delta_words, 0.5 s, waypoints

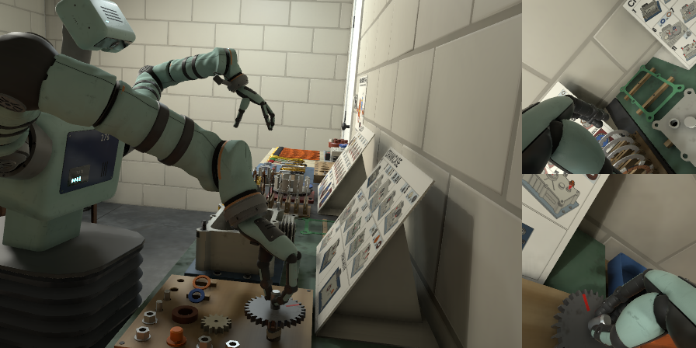R 39 293 632, 0 100 0, 80 1 -60, 6, tips 12 29 104, 18 49 106, 3 46 105. L -16 109 1352, 0 100 0, -99 0 12, 81, tips 13 10 103, 18 -89 104, 3 -90 105. Camera 1241, 1 18 98, 100 -6 0

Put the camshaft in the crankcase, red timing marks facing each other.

R up 26 tipnear 1 close 6t503520492i498484493m501494497 L away 1 tipaway 0
